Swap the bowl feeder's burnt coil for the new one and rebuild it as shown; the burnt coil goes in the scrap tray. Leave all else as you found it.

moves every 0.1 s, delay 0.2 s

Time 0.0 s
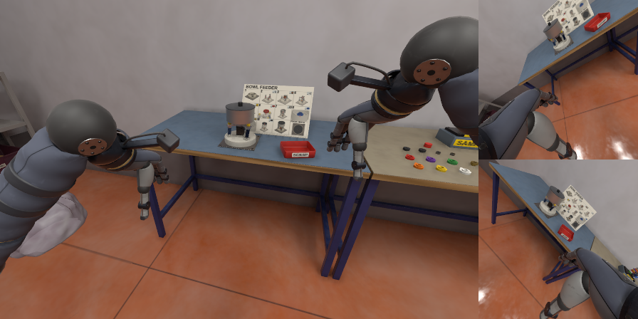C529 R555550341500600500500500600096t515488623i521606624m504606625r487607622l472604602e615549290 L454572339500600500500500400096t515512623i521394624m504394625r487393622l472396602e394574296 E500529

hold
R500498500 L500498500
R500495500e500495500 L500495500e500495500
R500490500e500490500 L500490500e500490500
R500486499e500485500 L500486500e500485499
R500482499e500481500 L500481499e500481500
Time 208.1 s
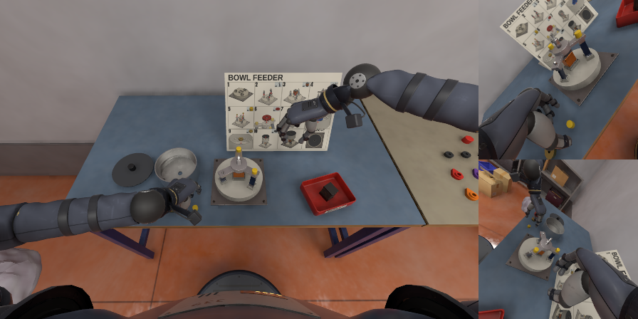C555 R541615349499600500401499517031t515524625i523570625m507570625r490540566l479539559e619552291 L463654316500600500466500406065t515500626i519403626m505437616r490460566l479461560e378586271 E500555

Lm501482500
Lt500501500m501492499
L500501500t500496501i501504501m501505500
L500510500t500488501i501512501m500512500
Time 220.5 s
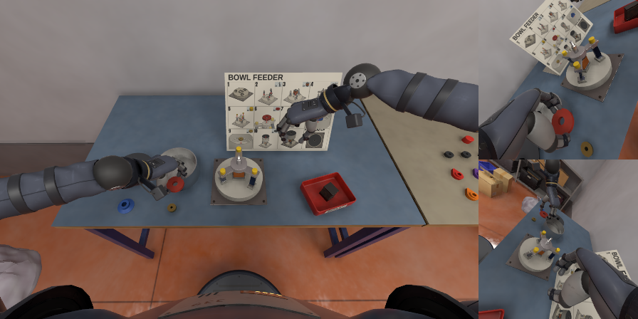C555 R541615349500600500401500517031t515524625i523570625m507570625r490540566l479539559e619552291 L455638328500600500451500413047t515485624i524423625m506423625r490457556l478458550e374573273 E500555

L549479518
L549480517e538505541
L549483517e541502539
L550488518e544503535
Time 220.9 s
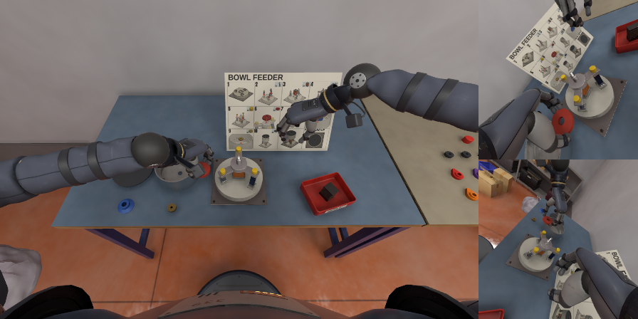C555 R541615349500600500401500517031t515524625i523570625m507570625r490540566l479539559e619551291 L477628336500600500451500413047t515485624i524423625m506423625r490457556l478458550e390578292 E500555

L544493515
L533497511
L520499507
hold
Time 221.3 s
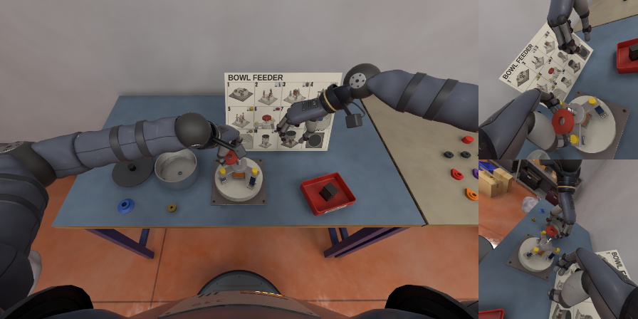C555 R541615349499600500401499517031t515524625i523570625m507570625r490540566l479539559e618552291 L498624343499600500451499413047t515485624i524423625m506423625r490457556l478458550e407579304 E500555

L501500500
hold
hold
L500500500
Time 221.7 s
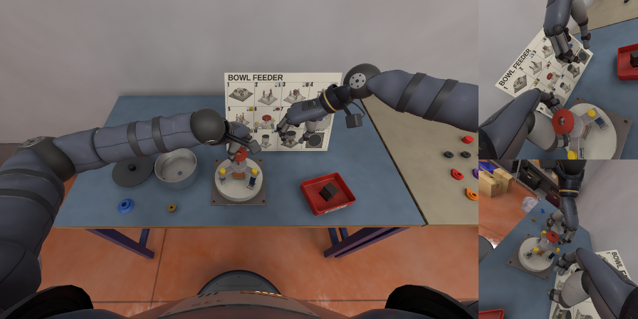C555 R541615349499600500401499517031t515524625i523570625m507570625r490540566l479539559e619552291 L500624344499600500451500413047t515485624i524423625m506423625r490457556l478458550e409580305 E500555

L500501500
L499506500
L499512501
L499514501
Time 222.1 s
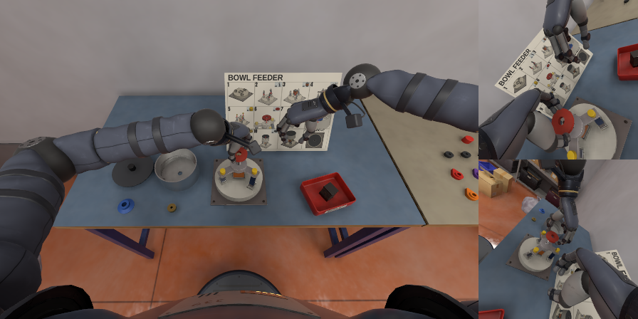C555 R541615349499600500401499517031t515524625i523570625m507570625r490540566l479539559e618552291 L500624344500600500451500413047t515485624i524423625m506423625r490457556l478458550e409580304 E500555

L500512500
L501513499
L500514500
L500514500t502485498
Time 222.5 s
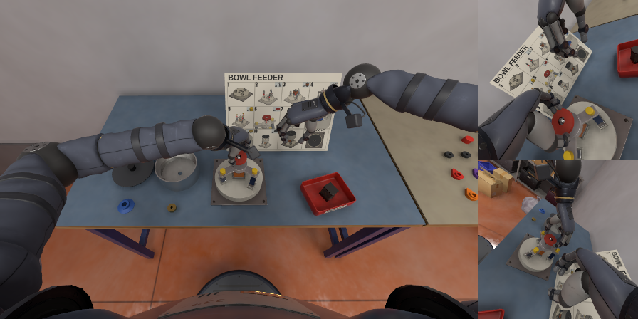C555 R541615349499600500401499517031t515524625i523570625m507570625r490540566l479539559e619552291 L500630344500600500451500413047t515485624i524423625m506423625r490457556l478458550e409583303 E500555

L500512500
L500508499
hold
hold
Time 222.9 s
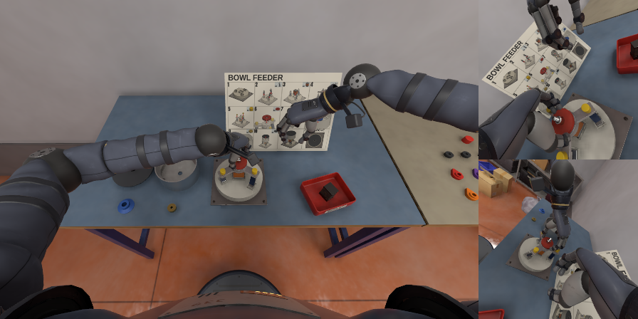C555 R541615349499600500401499517031t515524625i523570625m507570625r490540566l479539559e619552291 L500636344500600500451500413047t516485624i524423625m506423625r490457556l478458550e410586302 E500555

hold
Rt500503499i500499500 L500500500500499500500t500493499i499504499m500503499
Rt500509498i500496499m500497499r500500499l500500499 Lt500501500i500501500m500501500
Rt500503500i500499500m500499500r499500500l500501500 Lt500502500i500498500m500498500
Rt500507498i500497499m499497499r500500498l500500499 L499498500t500502500i500497500m500497500e499495502
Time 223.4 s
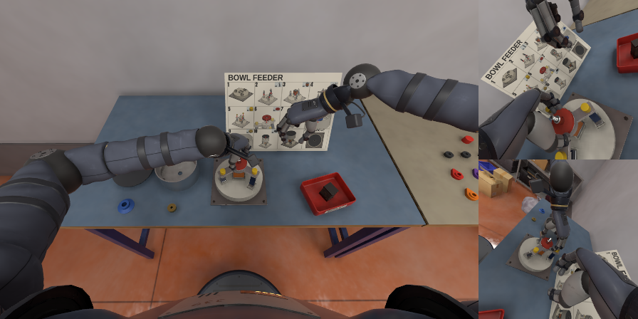C555 R541615349499600500401499517027t516527624i523568625m507569625r490540566l479539559e619552291 L500636344500600500451500413048t515486624i524423625m506423625r490457556l478458550e410586302 E500555

Rt499496501i500501501m500500501r500500501l500500501 L499487500t500503500i500496500m500496500
L499474500500501500500t500505500i500494500m500494500r500501502l500501501
L493467501500503500500t500504500r500504504l501502505
L484467501500506500500t500502500r500501505l500502504
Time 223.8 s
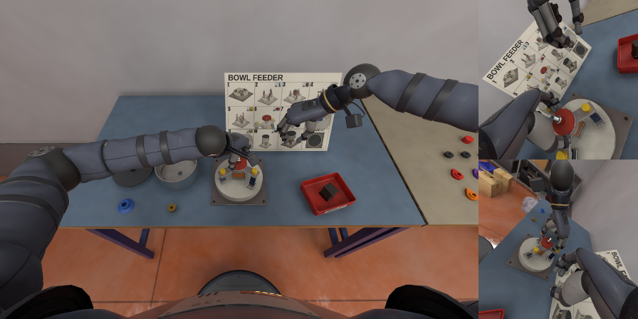C555 R541615349499600500401499517023t515529623i523567625m506568625r490540565l479539559e619552291 L500632344500600500451500413054t515489624i524419625m506420625r490457556l478458550e409583303 E500555

L469481503500511500500r500501503l501502506
R497500500 L457498504500515500500r500499505
R487501500500499499500 L456507504500516500500l501500504
R474503501e486497515 L460511504499517500500l500500502
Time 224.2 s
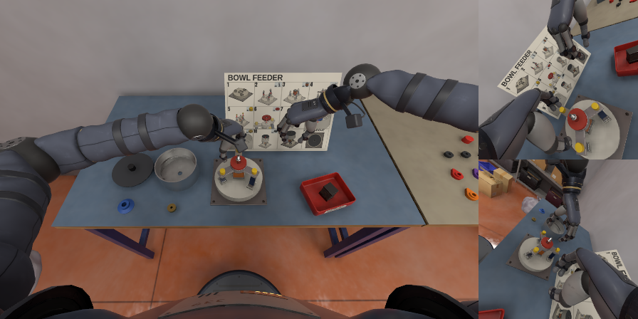C555 R541615349499600500401499517027t515526624i523568626m507568625r490540566l479539560e618552292 L490622345499600500441500420061t515492624i524415625m506416625r490459561l478461556e396576299 E500555

R462505501500498500500e478497522 L460514504499518500500r500500502l500500502
R454506502500497500500 L457516505500518499500l500500501e475489478
R449507501500497500500 L455517504500518500500
R448507501500497500500 L454516504500518500500r500501501
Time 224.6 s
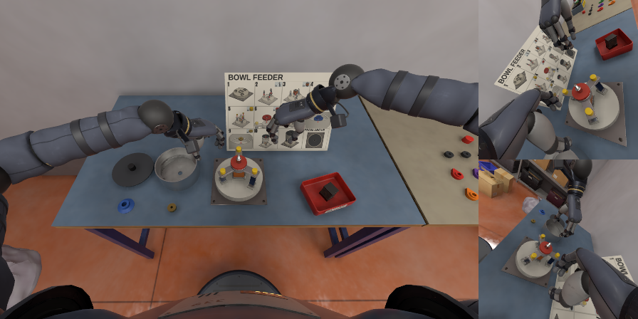C555 R529616350500600500401500514027t515526624i523568626m507568625r490540566l479539560e609550300 L472626347499600500422499438061t515492624i524415625m506416625r490459565l479461559e384571289 E500555

R449507501500497500500 L455517503500519500500
R449506501500497501500 L455516504500519500500
R450508501500497501500e461504518 L456516504500518500500
R450509501501497500500 L456516504500518500500
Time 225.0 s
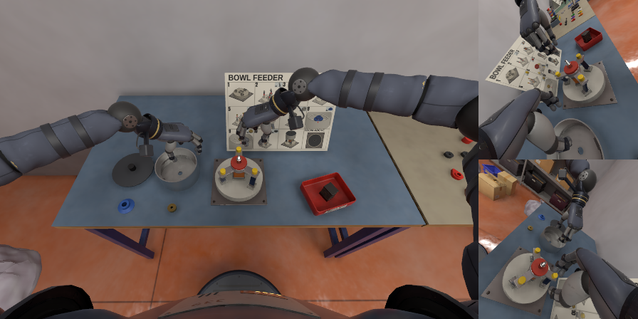C555 R503620350500600499400500509027t515526624i523568626m507568625r490540566l479539560e593553311 L450635349500600500407500464061t515492624i524415625m506416625r490460566l479461560e379571282 E500555

R450511501501498500500 L456516504500519500500
R452516501500498500500 L458515504500518500500
R455522501500497501500e456517507 L468512503500514500500
R458527501501497501500e456519504 L479508502500509501500
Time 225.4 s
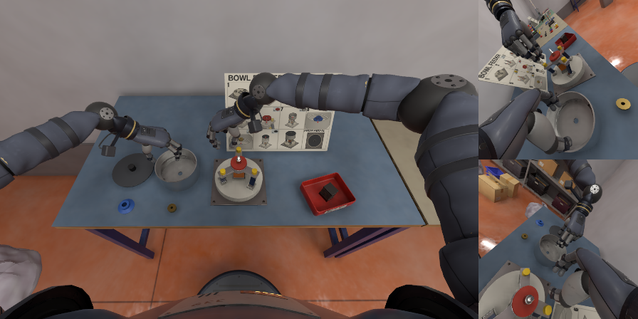C555 R482626351501600499400501505027t515526624i523568626m507568625r490540566l479539560e574558317 L431642351500600500400500490061t515492624i524415625m506416625r490460566l479461560e380574281 E500555

R464532501501497500500e458523500 L489503501500505501500
R470534500
R478529500501498501500 L500500500
R487521500
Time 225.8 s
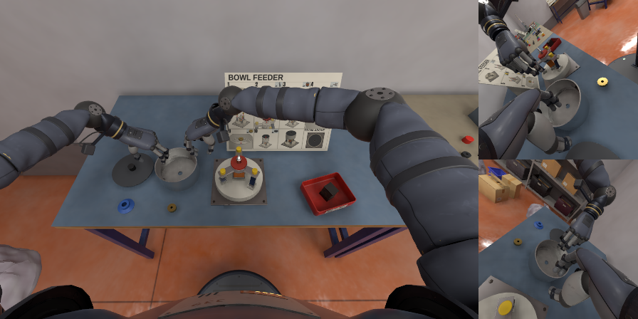C555 R467637351500600499400500501027t515526624i523568626m507568625r490540566l479539560e555567317 L425644351500600500400500499061t515492624i524415625m506416625r490460566l479461560e380575282 E500555

R495511500
R499503500
hold
hold
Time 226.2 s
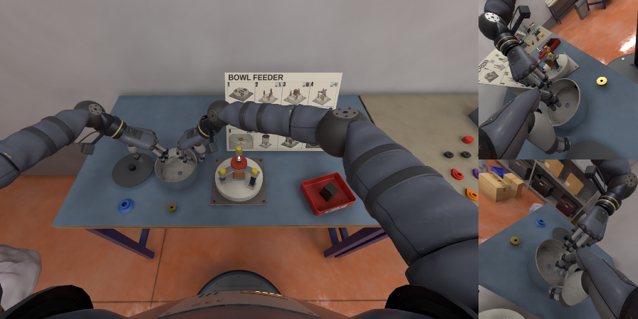C555 R461644351500600500400500499027t515526624i523568626m507568625r490540566l479539560e550572316 L425644351500600500400500499061t515492624i524415625m506416625r490460566l479461560e381575282 E500555

R500510500 L501510500t500495500i500505500m500504500
R501520500e495519494 L501520500t500487500i500512500m500512500
R501522500e495523492 L500522500i500512500m500512500
R501517500e496519493 L500517500t500489500i500512500m500512500
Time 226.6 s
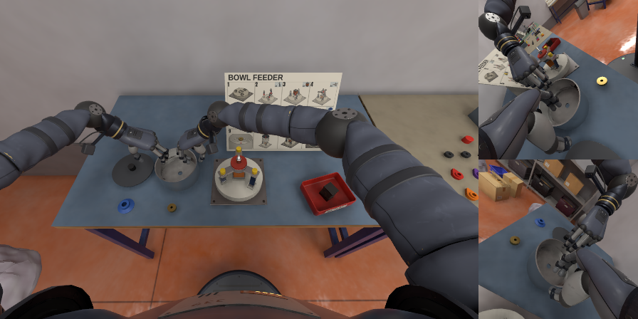C555 R461647352500600500400500500027t515526624i523568626m507568625r490540566l479539560e549576315 L425647351500600500400500500057t515489624i524418625m506417625r490460566l479461560e382577283 E500555

R500510499e497512496 L501510500t500497500i500505500m500505500
Lt500498500i500504500m500504500
Lt500497500
Lt500498500
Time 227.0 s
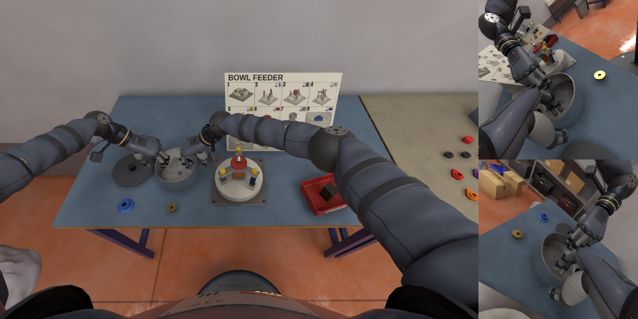C555 R462653351499600500400499499027t515526624i523568626m507568625r490540566l479539560e548581312 L425653351500600500400500499032t515478624i524431625m506430625r490460566l479461560e383579283 E500555

Rt500504500i500494500m500496500 Lt500498500i500503500m500503500
Rt500505500m500495500 Lt500495500i500505500m500505500
Ri500493500m500495500 Li500505500m500505500
Rt500504500i500493499m500495500 Lt500495500i500505500m500505500
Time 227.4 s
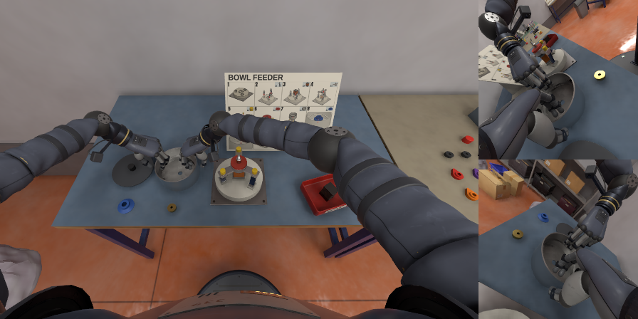C555 R462653351499600500400499500023t515528624i523566626m507566625r490540566l479539560e548581312 L425653351500600500400500499028t515476624i524433625m506433625r490460566l479461560e383579283 E500555

Rt500504500i500493500m500495500 Lt500495500i500505500m500505500
Rt500504500i500494500m500495500 Lt500496500i500505500m500505500
Rt500504500i500495500m500495500 Lt500496500i500505500m500505500
Rt500504500i500494500m500495500 Lt500495500i500505500m500505500
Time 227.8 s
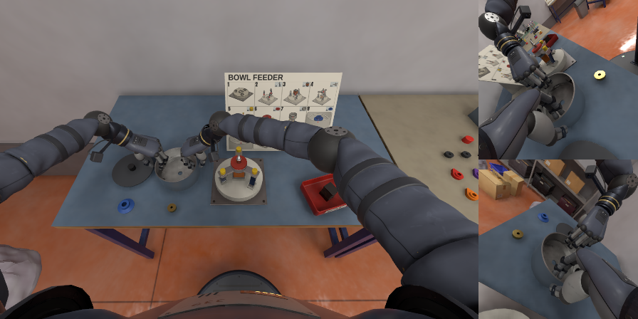C555 R462653351499600500400499500011t515533624i524557626m507560625r490540566l479539560e548581312 L425653352500600500400500499015t515469624i524440626m506440625r490460566l479461560e383579283 E500555

Rt500504500m500494500 Li500506500m500505500
Rt500504500i500499499m500494500 Lt500495500i500506500m500505500
Rt500501499i499495498m500499499 Lt500495500i500501500m500500499
Rt501509497i498492497m499497497r500500498l500500499 L499500499t499495500i499500499
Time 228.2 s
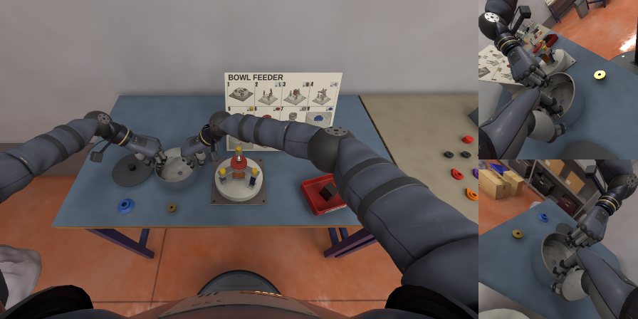C555 R461653351499600500400499500002t515537625i524553627m507554626r490540566l479539560e548581312 L425653352500600500400500499005t516464624i524445626m506445626r490460566l479461560e383579284 E500555

Rt502517493i498489496m499493495r500500497l500500497 Lt500497499i499505499m500503499
Rt503523491i497489496m499492496l501500497 Lt501491496i498511497m500509497r500500498l500500498
Rr500500497 Lt502484493i497515495m499513495r500500497
Rr500500497l501501497 Lt502481492i496515494m499513494l501500497
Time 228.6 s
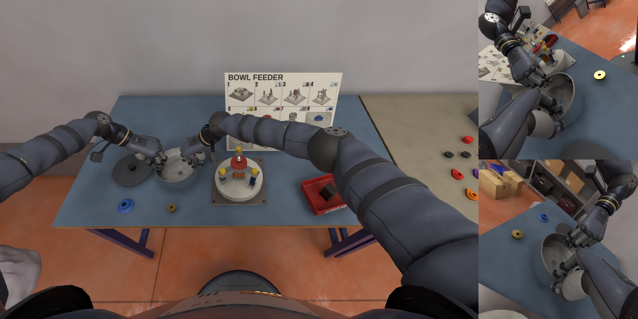C555 R461653351499600500400499500000t515537624i524550626m506552624r490540564l479539558e548581312 L425653351500600500400500499001t515461625i525445627m506444626r490460566l479461560e383579283 E500555

Lt502480492m499511494r500500497
Rt502521492i497488495r500500497 Lm499510495r500500497l501499497
Rr500500497l500500498
Lr500500497l500500498
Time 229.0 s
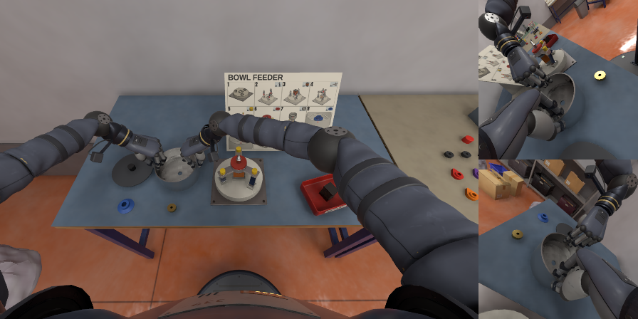C555 R461653351499600500400499500000t515538624i524551626m506552624r490540561l479540555e548581312 L425653351500600500400500499000t515461624i525447626m507447625r491460562l479461557e383579283 E500555

Rt502520492r500501497l500500498 Ll500500498
Lr499500497l500500498
hold
R501498500m499492496r499501499l500501499 L499498500r500499498l500499498
R502487500e505498502 L499486500
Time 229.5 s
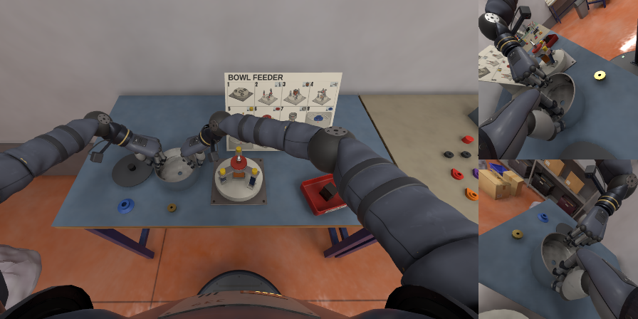C555 R461653351499600500400499500000t515538624i524552626m506552625r491541557l479540552e548581312 L425653351500600500400500499000t515461624i525447626m506447625r490460558l479460553e383579283 E500555

R504472500e512492505 L502472500
R514460498r500502499l500501499 L511460498t503480492r499499499l500499499
R524454497 L521454496e492480500
R529452497 L527452496e494479502
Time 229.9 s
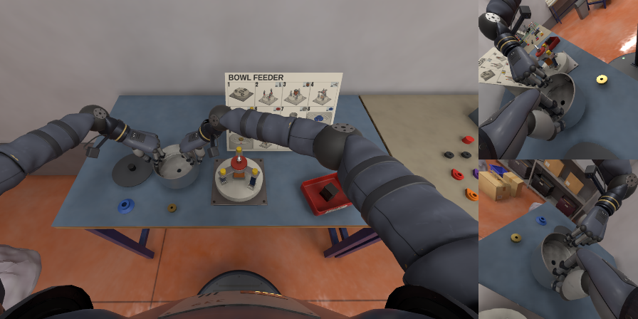C555 R464643351499600500400499500000t515538624i524552626m506552625r490542556l478541551e555577314 L428644351500600500400500499000t515461624i525447626m506447626r490459557l478459551e381575282 E500555

R532454497 L530453496r500498499
R534456496 L532456496
R536459495 L534459495
R542464494 L540464494
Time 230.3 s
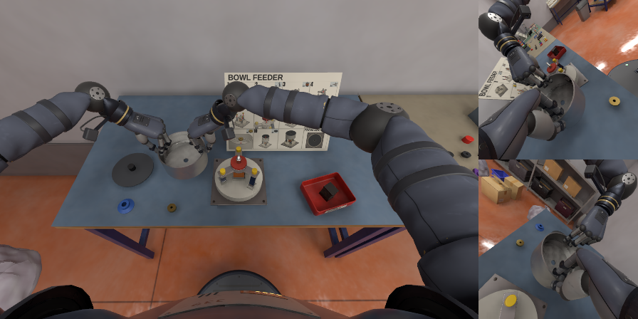C555 R476624349499600500400499500000t515538624i524552626m506553625r490543556l478542551e571567316 L440624349500600500400500499000t516461624i525447626m506447626r490457556l478458551e379568284 E500555

R547470494e544481490 L545470494
R552479494 L550478493e514492519
R554486493 L552486493
R554492493 L552492493
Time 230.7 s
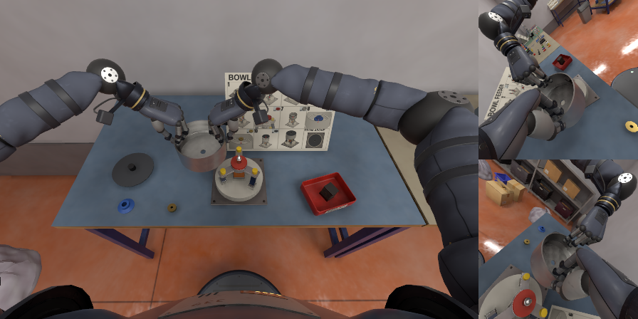C555 R498611347499600500400499500000t515539624i524552626m506553625r490543556l478542551e589560312 L462611346500600500400500499000t516461624i525447626m506447626r490457555l478458551e384564290 E500555

R551497493 L549497493
R539502495 L537501494
R525504496 L523504496
R512503498 L510503498
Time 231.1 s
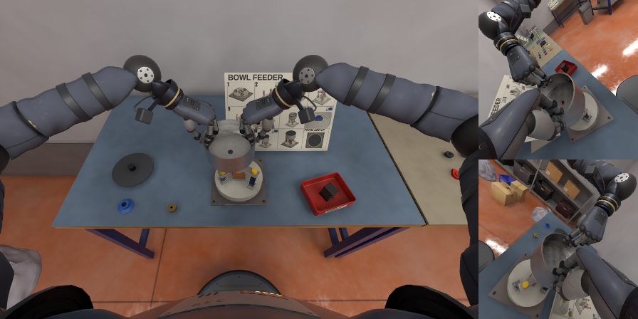C555 R516611344499600500400499500000t515539624i524552626m506553625r490543556l478542551e604560303 L480611344500600500400500499000t516461624i525447626m506447626r490457555l478458551e392565299 E500555

Rt501519492
hold
hold
R501506499 L500506499
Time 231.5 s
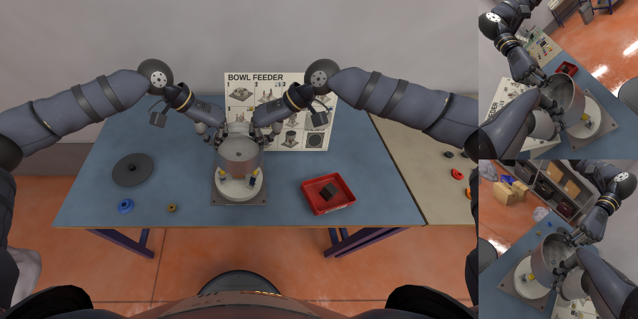C555 R518612344499600500400499500000t515539624i524552626m506553625r490543556l478542551e607561301 L482612344500600500400500499000t516461624i525447626m506447626r490457555l478458551e395566300 E500555

R501513500e498503501 L499513499
R501515500 L499515500
R501512500 L499513500e500503499
R501513499 L499513499e500503499
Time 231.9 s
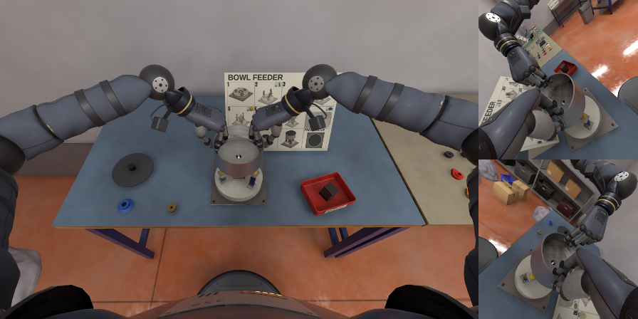C555 R518617344499600500400499500000t515539624i524552626m506553625r490543556l478542551e607562301 L482617344500600500400500499000t516461624i525447626m506447626r490457555l478458551e395568300 E500555

R501513499 L499512499e500503499
R501508500 L499508499i495514494
R501502500 L499502500
hold
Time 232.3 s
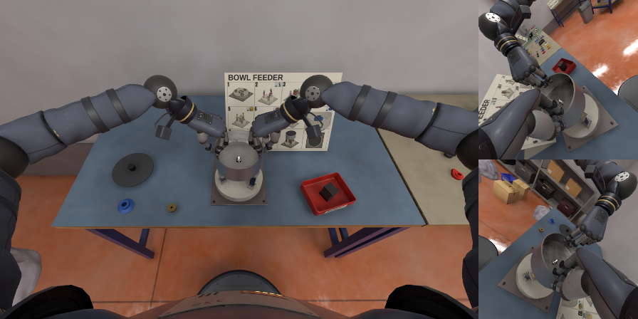C555 R518621344499600500400499500000t515539624i524552626m506553625r490543556l478542551e606565301 L482621344500600500400500499000t516461624i525447626m506447626r490457555l478458551e395570299 E500555

hold
R500500499 L500500499
hold
R500499500
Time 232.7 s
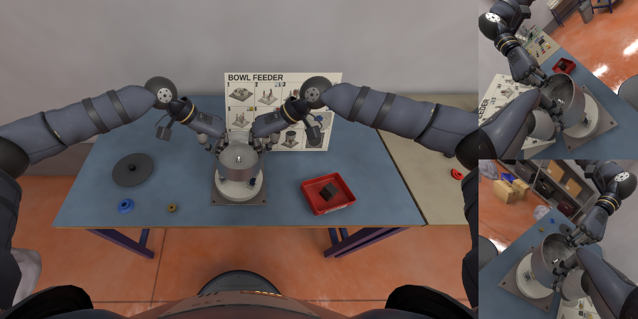C555 R518622344499600500400499500000t515539624i524552626m506553625r490543556l478542551e606565301 L482622344500600500400500499000t515461624i523447626m506447626r490457555l478458551e395570299 E500555

hold
R500500500
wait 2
L500500500
Rt500518493m500492496 Lt502481492i498513494m499509495
R501499500t500509497i498494498m500496498 L500499500t501491497i499506498m500504498
R501498500500499500500t500499500i500501500m499500500 L499498500t500501500i499500500m501500500
R501498500t500498500i500502500m499502500 Lt500502500i499498500m500498500
R501498500500500499500t500497500i500502500m500503500 L499498500t500503500i499498500m500498500
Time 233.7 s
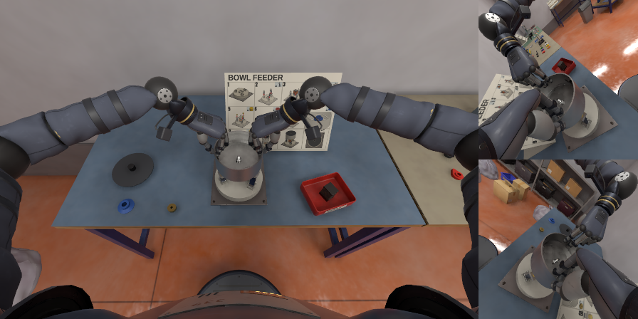C555 R518621344499600500400499499000t515538624i524553627m506553625r490543556l478542551e606565301 L482621344500600500400500499001t515462624i523446627m506446626r490457555l478458551e395570299 E500555

R501491500t500496500i500503500m500503500 L499490500t500504500i499497500m499497500
R500480499t500492500i501511499m500508500r500498502l500499502 L499478500t500508500i500489499m500491499r500502502l500501502
R503476499500503501500t500484500i500520498m500516500r500499504l500499503 L489477496500496500500t500516500i500482498m500482499r500501504l500501503
R508480499499508503500t500482500i499521499m501519500r500497505l501498506 L471486490500490500500t500517500i501481499m500481499r500503505l501503504
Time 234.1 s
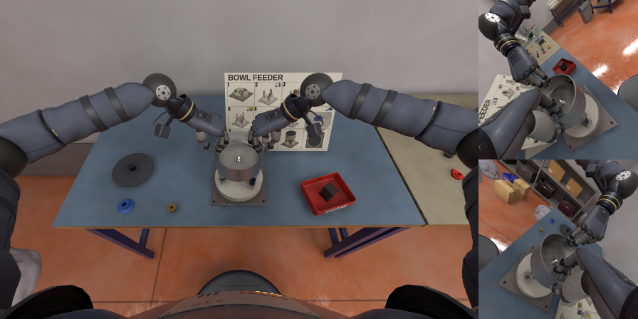C555 R519617344500600500400500499010t515533624i524558626m505558625r490543556l478542551e606563301 L482617344500600500400500499010t515466624i522442626m506442626r490457556l478458551e394568300 E500555

R511488498498513504500t500488500i499513500r500499506l500499504 L461498487500486500500t500512500i501488500m500488500r500501506l501501505
R511495497498515504500 L460509486500485500500
R512500497498516504500r500500504l500500502 L460518487500484500500r500500504l500500503e470498463
R513502499498517505500m500501500 L458525487499482500500e471496460
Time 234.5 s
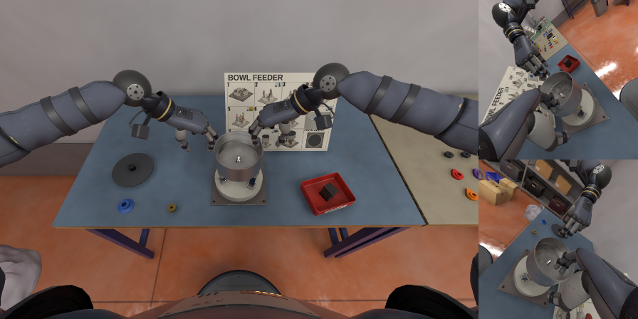C555 R523611343495600498401495516045t515517624i524577626m506576625r490540563l478540556e613561296 L467615339500600500402500481043t515482624i523424626m506424625r490460563l479460557e382565288 E500555

R514503499498517505500r500500502 L456528486500482500500r500500502l500500502
R514503497498517505500l501500501e516497482 L455528485500482500500r500500502
R514502497498517505500r500500501e516497481 L455528485500482500500
R514502498498516505500l500500501e514498482 L455528485500482500500
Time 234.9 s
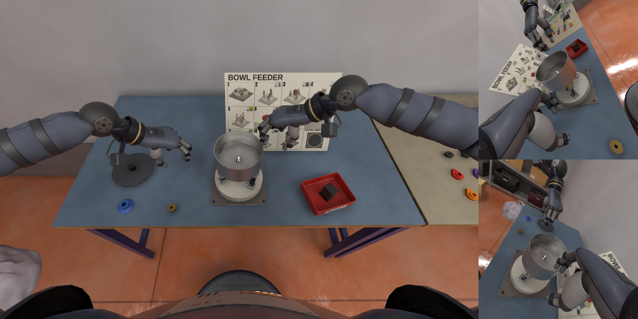C555 R528612342487599498410489541046t515517624i524577626m506577625r490540565l478540558e620560288 L448627333500600500411500455044t515483624i523424626m506424625r490460565l478461559e370564270 E500555

R514503498498516505500 L455529486500482500500
R514503498498517504500l500499501 L456528486500481500500
R514502497498517504500 L456528486500481501500
R513502497498517505500 L455528486500482501500
